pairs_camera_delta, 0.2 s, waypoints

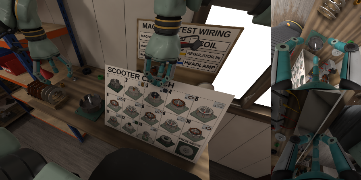R 73 -27 369, 0 75 66, -40 61 -69, 1, tips 0 -13 147, 5 2 146, -6 2 146. L -330 -63 483, 0 75 67, -60 -53 60, 74, tips 0 45 146, 39 -23 147, -39 -22 147. Base. Head 23 42. Camera 507, 0 -74 -67

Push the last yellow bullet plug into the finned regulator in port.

R: position x=+10 y=-8 z=+24 rotation rx=+0.3 ry=+0.0 rz=+0.0 grip=-1 thumb thumb_x=+0 thumb_y=+13 thumb_z=-7 index index_x=-13 index_y=-7 index_z=-9 middle middle_x=+13 middle_y=-7 middle_z=-8 | L: position x=+0 y=+0 z=+0 grip=-1 thumb thumb_x=+0 thumb_y=+0 thumb_z=+0 index index_x=+0 index_y=+0 index_z=+0 middle middle_x=+0 middle_y=+0 middle_z=+0 | base forward=+0 left=+0 turn_left=+0.0 | head pan=-0.1 tilt=+0.0
